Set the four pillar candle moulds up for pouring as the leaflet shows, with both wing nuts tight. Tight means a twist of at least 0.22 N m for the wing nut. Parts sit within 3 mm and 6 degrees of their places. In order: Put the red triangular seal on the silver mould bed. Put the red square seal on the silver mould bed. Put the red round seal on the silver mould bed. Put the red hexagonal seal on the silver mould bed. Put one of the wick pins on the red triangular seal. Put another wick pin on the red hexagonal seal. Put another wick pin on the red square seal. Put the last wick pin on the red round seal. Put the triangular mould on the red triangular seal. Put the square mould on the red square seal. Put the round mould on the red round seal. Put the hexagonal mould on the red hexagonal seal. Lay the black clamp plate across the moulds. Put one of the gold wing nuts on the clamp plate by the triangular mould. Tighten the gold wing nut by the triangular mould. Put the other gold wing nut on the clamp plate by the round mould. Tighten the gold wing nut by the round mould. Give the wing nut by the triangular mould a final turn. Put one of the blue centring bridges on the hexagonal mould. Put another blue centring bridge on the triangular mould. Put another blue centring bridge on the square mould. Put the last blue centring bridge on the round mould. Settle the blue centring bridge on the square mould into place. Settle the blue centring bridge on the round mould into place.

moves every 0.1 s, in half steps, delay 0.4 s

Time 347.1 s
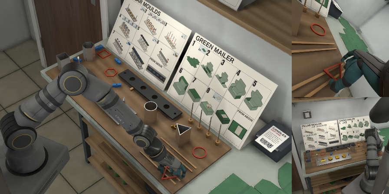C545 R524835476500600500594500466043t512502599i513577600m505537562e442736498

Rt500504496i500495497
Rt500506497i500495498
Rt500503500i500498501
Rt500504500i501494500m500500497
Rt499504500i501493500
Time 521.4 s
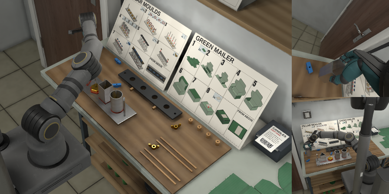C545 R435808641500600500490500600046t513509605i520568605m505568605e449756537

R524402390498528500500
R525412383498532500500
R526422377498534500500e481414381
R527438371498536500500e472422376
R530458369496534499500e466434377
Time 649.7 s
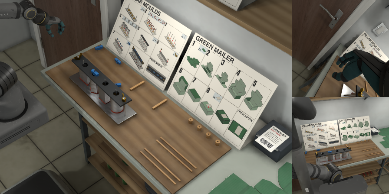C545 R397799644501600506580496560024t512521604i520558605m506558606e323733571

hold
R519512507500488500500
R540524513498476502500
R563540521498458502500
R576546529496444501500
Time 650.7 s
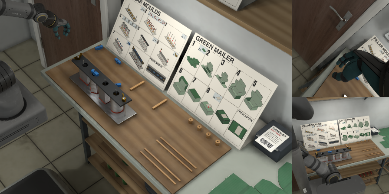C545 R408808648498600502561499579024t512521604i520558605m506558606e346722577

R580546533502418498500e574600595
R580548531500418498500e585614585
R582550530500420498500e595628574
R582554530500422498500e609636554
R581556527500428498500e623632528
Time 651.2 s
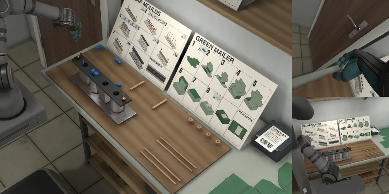C545 R423815654498600501514499599025t512521604i520558605m506558606e365732591

R571552524500440500500e621618502
R560544518500452500500e610604484
R541530511500470500500
hold
hold
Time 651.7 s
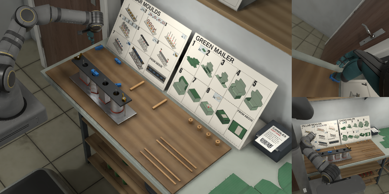C545 R439824661500600500464500593025t512521604i520558605m506558606e386756601

hold
hold
hold
R500508498
R498516498502502500500
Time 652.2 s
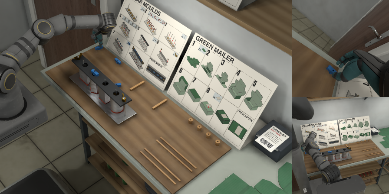C545 R444828662500600500452500588025t512521604i520558605m506558606e395765598

R498524498
R500526498
R500524498
R500518498
R500512498
hold
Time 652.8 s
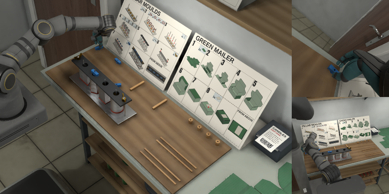C545 R444831662500600500453500588025t512521604i520558605m506558606e395766599

hold
hold
hold
Rt501506500i500495500m500494500
hold
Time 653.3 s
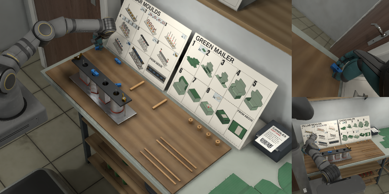C545 R444834662500600500453500588025t512521604i520558605m506558606e395768599

Ri500495500m500494500
Rt500504500i500495500m500494500
Rt500504500i500495500m500494500
Rt500504500i500495500m500494499
Rt500499500i500494500m500499499
Rt500504498i500498499m499497498
Rt500509497i499498498m499496498
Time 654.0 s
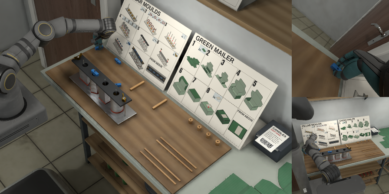C545 R444834662500600500453500588011t513527604i520551605m506550606e395768599

hold
Ri499498499
R500500500
R500498500t501507498i500496499
R500496500
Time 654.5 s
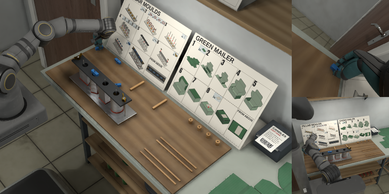C545 R444834662500600500453500588008t513527604i520549605m505548605e395768599

R500490498
R500482498
R502476498
R502474498
R500472498
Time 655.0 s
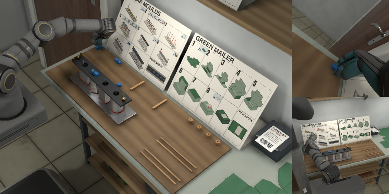C545 R444834662500600500453500588008t513528604i520549605m505548605e395767599

R500472498
R500476498
hold
hold
hold
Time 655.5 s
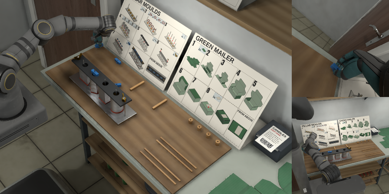C545 R444829662500600500453500588008t513528604i520549605m505548605e395765599

hold
R499484484500508500500
R496470465500516500500
R491454446500526498500
R487444431500536500500
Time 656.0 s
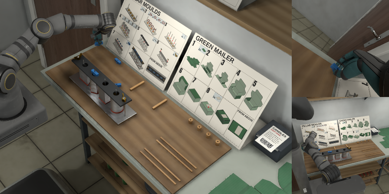C545 R444827662500600500453500588008t513528604i520549605m505548605e395764599

R484440424500542500500
R485438420500548500500
R484440422500550500500
R486442425500552502500
R487444429500552502500
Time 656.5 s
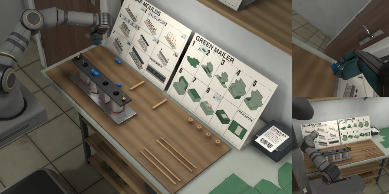C545 R442819653501600501469499595008t513528604i520549605m505548605e384751599

R489446431500552502500
R489446431500550502500
R489448433500550500500
R489448433500550500500
R489448433500550500500
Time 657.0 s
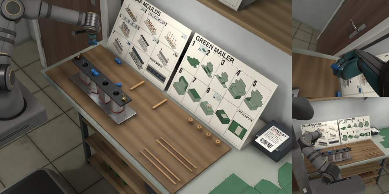C545 R439808638501600501503499600008t513528604i520549605m505548605e369736594

R489448431500552500500
R489452431500552500500
R488464427498552500500
R488476425498550500500
R488496425500548500500
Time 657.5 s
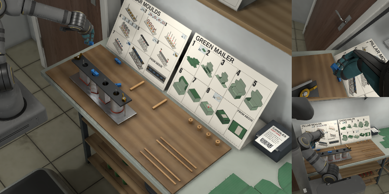C545 R437798625502600501537498593008t513528604i520549605m505548605e356727586

R490510427500544500500e445520499
R490520436500536500500e457520503
R493522446500528500500e469518505
R496516463
hold
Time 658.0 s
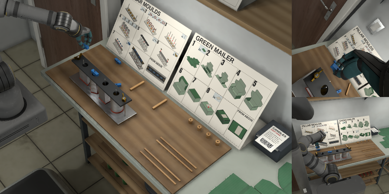C545 R434794611502600501565498576008t513528604i520549605m505548605e343727582

hold
hold
hold
hold
hold
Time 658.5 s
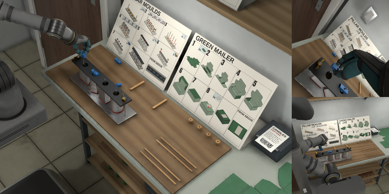C545 R433797604502600501574498567008t513528604i520549605m505548605e340730582

R502502500
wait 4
R502502500
R500506502500502498500
R500512502
R500514502498504498500
R500516500
